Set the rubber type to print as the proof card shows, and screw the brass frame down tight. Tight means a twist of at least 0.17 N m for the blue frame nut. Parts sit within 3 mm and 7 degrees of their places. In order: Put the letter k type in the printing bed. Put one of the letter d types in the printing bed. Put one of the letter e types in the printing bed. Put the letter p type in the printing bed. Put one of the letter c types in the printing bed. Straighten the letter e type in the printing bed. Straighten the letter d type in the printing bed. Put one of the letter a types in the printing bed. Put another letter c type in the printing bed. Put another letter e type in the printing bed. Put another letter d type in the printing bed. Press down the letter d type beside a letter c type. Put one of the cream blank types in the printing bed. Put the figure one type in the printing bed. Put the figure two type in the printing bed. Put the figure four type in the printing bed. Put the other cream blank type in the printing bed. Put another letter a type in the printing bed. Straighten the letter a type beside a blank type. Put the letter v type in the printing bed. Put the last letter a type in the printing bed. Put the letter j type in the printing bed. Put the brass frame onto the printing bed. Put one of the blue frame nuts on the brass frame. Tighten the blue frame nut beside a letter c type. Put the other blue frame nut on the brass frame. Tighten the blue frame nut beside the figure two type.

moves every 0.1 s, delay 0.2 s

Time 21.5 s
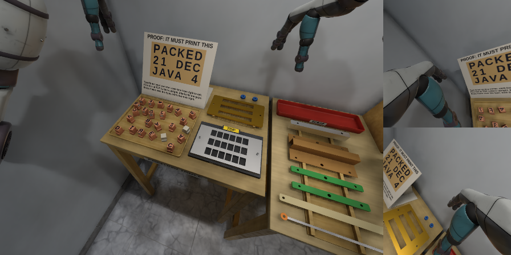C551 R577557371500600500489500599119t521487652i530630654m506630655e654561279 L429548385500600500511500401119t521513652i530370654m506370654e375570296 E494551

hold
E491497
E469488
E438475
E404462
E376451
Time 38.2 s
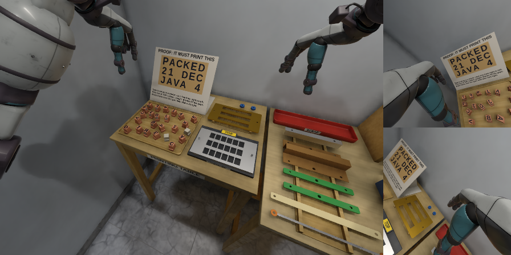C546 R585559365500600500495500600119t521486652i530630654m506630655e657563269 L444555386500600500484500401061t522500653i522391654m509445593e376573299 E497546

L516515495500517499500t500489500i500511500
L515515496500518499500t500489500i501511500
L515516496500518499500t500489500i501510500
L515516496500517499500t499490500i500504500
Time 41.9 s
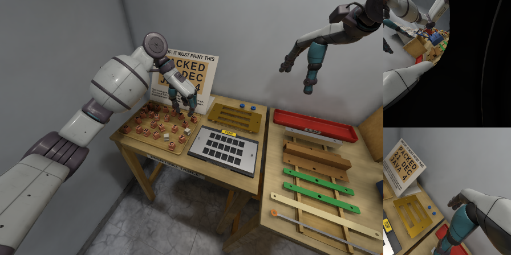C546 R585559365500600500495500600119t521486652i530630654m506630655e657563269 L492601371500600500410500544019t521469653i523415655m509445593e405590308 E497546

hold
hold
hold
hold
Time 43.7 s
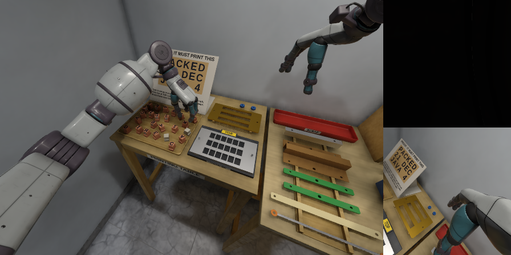C546 R585559365500600500495500600119t521486652i530630654m506630655e657563269 L493607370500600500414500552019t521469653i523415655m509445593e405590309 E497546

L500506499
L499506500
L499506500
L500506500
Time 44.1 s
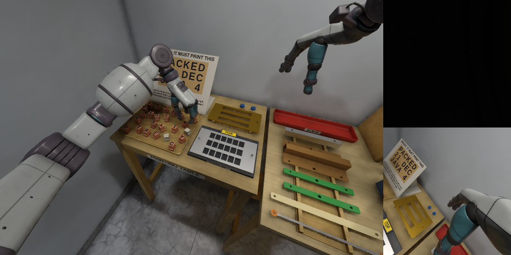C546 R585559365500600500495500600119t521486652i530630654m506630655e657563269 L493610370500600500415500552019t521469653i523415655m509445593e405591308 E497546

L500506500
L500506500
L500506500
L501505500
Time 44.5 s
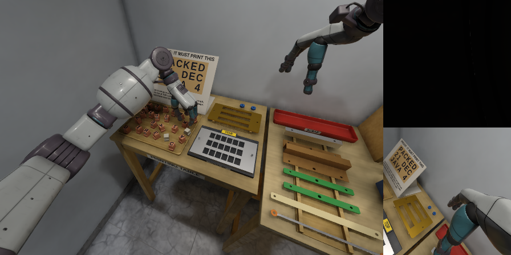C546 R585559365500600500495500600119t521486652i530630654m506630655e657563269 L492612370500600500415500552019t521469653i523415655m509445593e405592307 E497546

L501505500
L500505500
hold
L500501500
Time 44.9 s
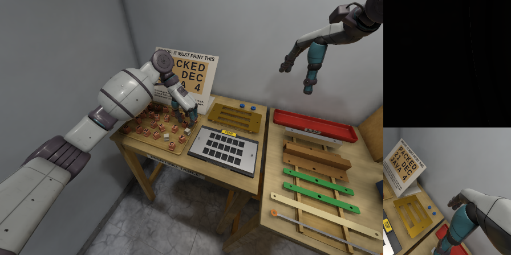C546 R585559365500600500495500600119t521486652i530630654m506630655e657563269 L493615370500600500415500552019t521469653i523415655m509445593e405593307 E497546

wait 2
Lt500499500i500501500
Lt500495500i500504500
Lt500494500i500505500
Lt500495500i501505500
Lt500496500i501505500
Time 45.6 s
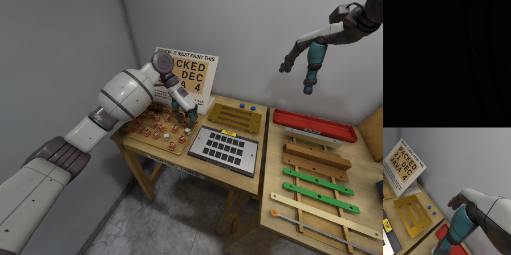C546 R585559365500600500495500600119t521486652i530630654m506630655e657563269 L493615370500600500415500552017t521467653i523416655m509445593e405594307 E497546

Lt500496500i501505500
Lt500496500i500505500
Lt500498500i500501500
Lt500496499i500504499m500500499
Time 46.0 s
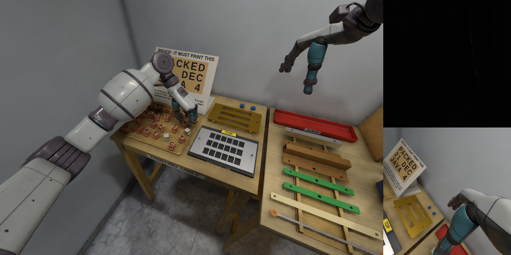C546 R585559365500600500495500600119t521486652i530630654m506630655e657563269 L493615370500600500415500552007t522461653i524422655m509445593e405594307 E497546

Lt500492497i501509497m500501496
Lt501489496i502512496
Lm500500496
Lt502489497i502511497m500500496
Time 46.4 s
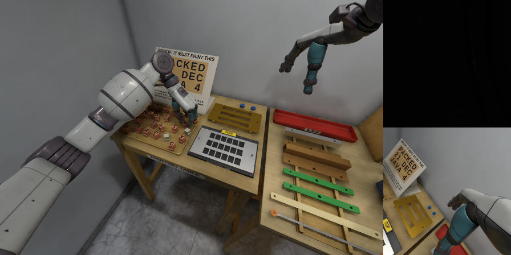C546 R585559365500600500495500600119t521486652i530630654m506630655e657563269 L493615370500600500415500552005t521460653i524424655m509446590e405594307 E497546

Lm500500496
Lm500500496
hold
L500498500m500500496
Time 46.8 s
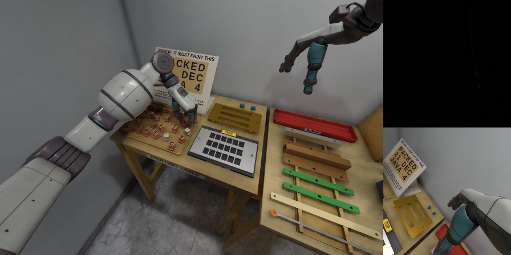C546 R585559365500600500495500600119t521486652i530630654m506630655e657563269 L493615370500600500415500552004t521460653i524425655m509446585e405594307 E497546

L500495500
L500484500m500500497
L500471499m500499498
L502468498500496500500e497486507
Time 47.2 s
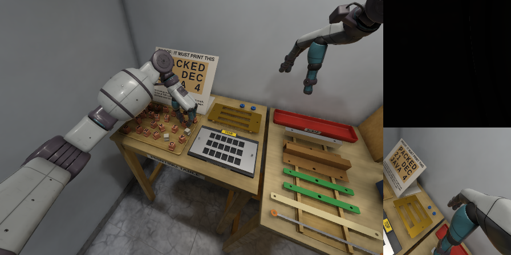C546 R585559365500600500495500600119t521486652i530630654m506630655e657563269 L493614370500600500415500552004t521460653i524425655m509446581e405593307 E497546

L505478497500491500500
L508488495500487500500
L510494494499484500500
L511497494500483500500
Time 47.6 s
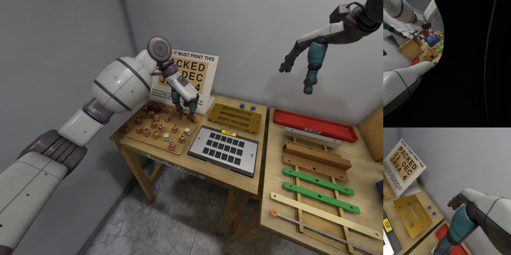C546 R585559365500600500495500600119t521486652i530630654m506630655e657563269 L494603369500600501411500545005t521460653i524425655m509445579e404589309 E497546

L512498494500482499500
L511498493500482499500
L510498493500482500500
L511498493500483500500
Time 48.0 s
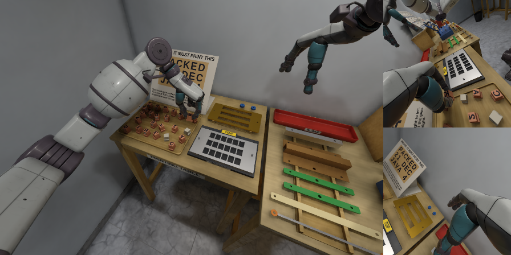C546 R585559365500600500495500600119t521486652i530630654m506630655e657563269 L499601366500600500402500521005t521460653i524425655m509445579e402592306 E497546

L511499492500483499500
L511498492501482499500
L510497493501482500500
L511497493500483500500
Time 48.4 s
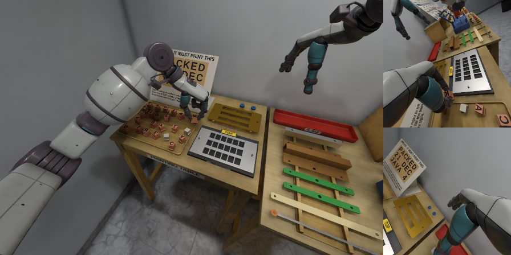C546 R585559365500600500495500600119t521486652i530630654m506630655e657563269 L503600363500600499400500495005t521460653i524425655m509445579e400595303 E497546

L511498493500483499500
L511498493500483499500
L510498494501483500500
L508498495501487500500
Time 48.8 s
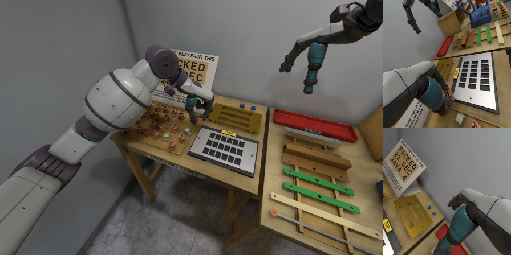C546 R585559365500600500495500600119t521486652i530630654m506630655e657563269 L508599360500600499406500466005t521460653i524425655m509445579e399598301 E497546

L505499497500493500500
L502500499
Le498497501
hold
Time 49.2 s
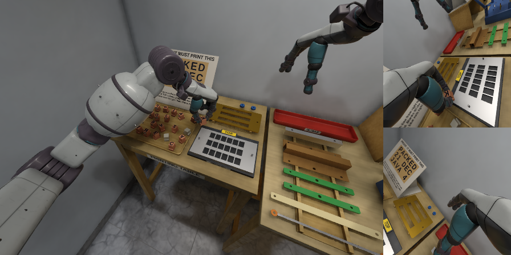C546 R585559365500600500495500600119t521486652i530630654m506630655e657563269 L511599359500600500411500454005t521460653i524425655m509445579e400598301 E497546

hold
L500500499
L502501499500498500500
L504501498500496500500
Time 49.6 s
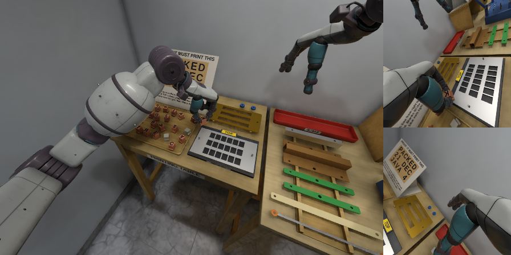C546 R585559365500600500495500600119t521486652i530630654m506630655e657563269 L511599359500600500411500455005t521460653i524425655m509445579e399598301 E497546

L510502494500491500500
L516502491501486500500
L520502489501483500500
L521503489500482500500
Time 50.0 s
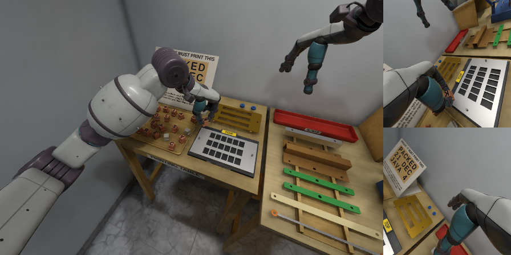C546 R585559365500600500495500600119t521486652i530630654m506630655e657563269 L514599357500600500416500446005t521460653i524425655m509445579e401599301 E497546

L521504489500482500500
L522504490500482500500
L522503490500482501500
L522502489501482501500
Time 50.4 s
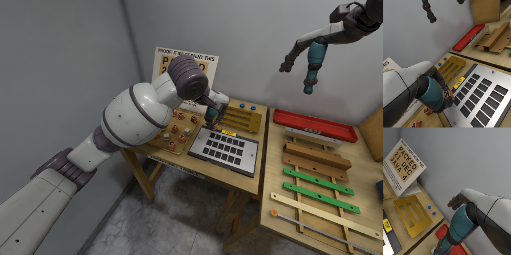C546 R585559365500600500495500600119t521486652i530630654m506630655e657563269 L522601352500600500433500426005t521460653i524425655m509445579e408602302 E497546

L521501489501483500500
L519502490500484500500
L513502494500489501500e516497507
L507502497500495501500e504491507
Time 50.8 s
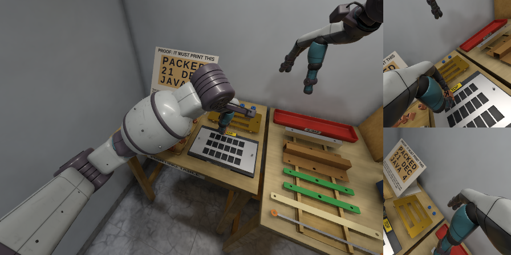C546 R585559365500600500495500600119t521486652i530630654m506630655e657563269 L531602348501600500454500411005t521460653i524425655m509445579e420605305 E497546

hold
L500501499500499500500
hold
hold
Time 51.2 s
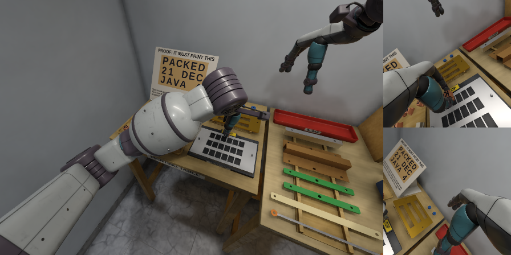C546 R585559365500600500495500600119t521486652i530630654m506630655e657563269 L534602347500600500461500408005t521460653i524425655m509445579e424604307 E497546

Lt503489498
L499501501
L497505502500499500500
L496509502500498500500
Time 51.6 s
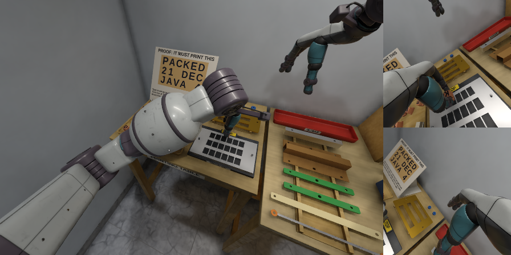C546 R585559365500600500495500600119t521486652i530630654m506630655e657563269 L534603347500600500462500408005t522460653i524425655m509445579e424604307 E497546

L496511502500497500500
L496512502500497500500
L498512502
L499511501
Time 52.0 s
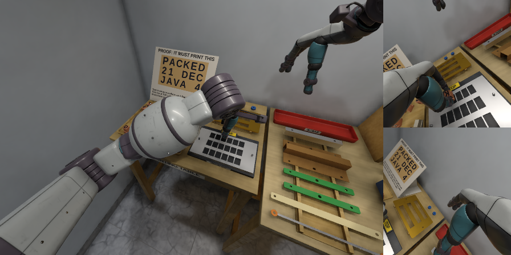C546 R585559365500600500495500600119t521486652i530630654m506630655e657563269 L533606348500600500465500406005t523460653i524425655m509445579e423605305 E497546

L500507500
L500504499
hold
hold
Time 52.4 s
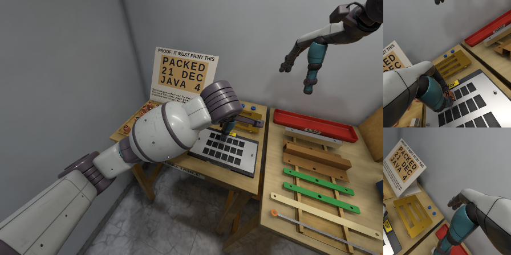C546 R585559365500600500495500600119t521486652i530630654m506630655e657563269 L532610348500600500465500406005t523460653i524425655m509445579e422608303 E497546

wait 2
L499501500500501500500
Le496497501
L499502500
hold
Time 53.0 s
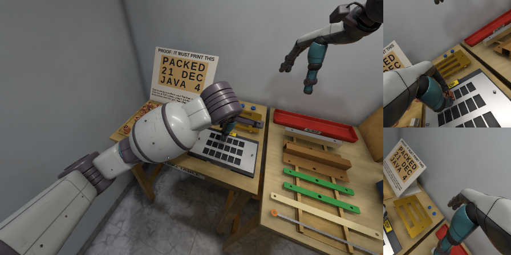C546 R585559365500600500495500600119t521486652i530630654m506630655e657563269 L532610348500600500465500406005t523460653i524425655m509445579e421608303 E497546

L500502499
L500500500
hold
hold
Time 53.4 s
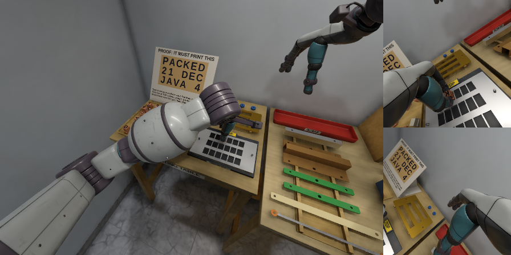C546 R585559365500600500495500600119t521486652i530630654m506630655e657563269 L532611348500600500465500406005t523460653i524424655m509445579e420607303 E497546

hold
hold
hold
L501500500500501500500
L501500500500502500500t501489497
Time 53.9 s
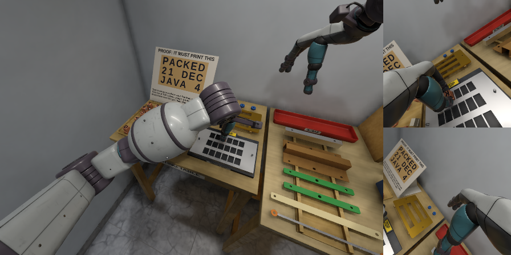C546 R585559365500600500495500600119t521486652i530630654m506630655e657563269 L532611348500600500465500406005t523460653i524424655m509445579e420607303 E497546

L501500501500502500500
hold
L500500500
hold
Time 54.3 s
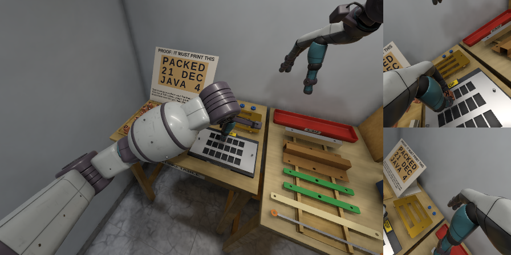C546 R585559365500600500495500600119t521486652i530630654m506630655e657563269 L532611348500600500462500407005t522460653i524424655m509445579e420607303 E497546

hold
L500500501
L501500501
L501500501
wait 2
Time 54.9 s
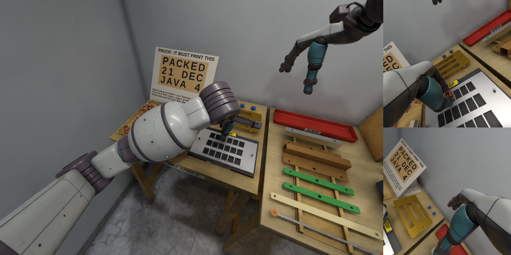C546 R585559365500600500495500600119t521486652i530630654m506630655e657563269 L532611348500600500462500407005t522460653i524425655m509445579e420607303 E497546

L501501500
L501502500
L500503500
L500500500
hold
